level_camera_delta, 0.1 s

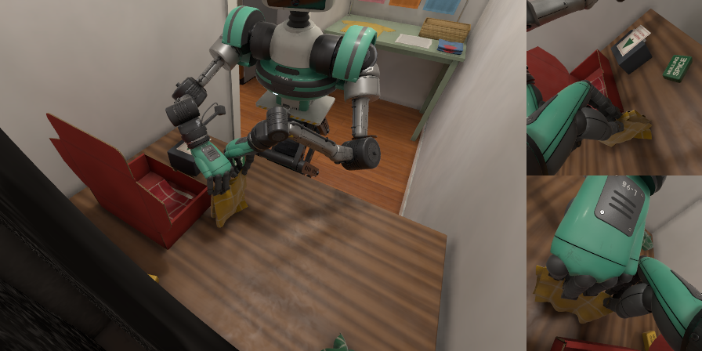R -96 536 495, -2 100 -3, 75 -1 -66, 0, tips 17 34 125, 21 50 125, 4 50 126, -13 47 122, -27 49 109. L -47 536 567, -2 100 -3, 91 0 -42, 1, tips 14 -36 126, 21 -52 126, 4 -51 126, -13 -49 123, -28 -49 109. Base. Camera 694, 3 70 71, 100 -4 0

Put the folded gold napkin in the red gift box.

R505499500500500501501t500515495i499492497m500497498r500500500l500500500 L506499501500500501499t502484495i500509497m500504498r501504498l500499500 B510481484
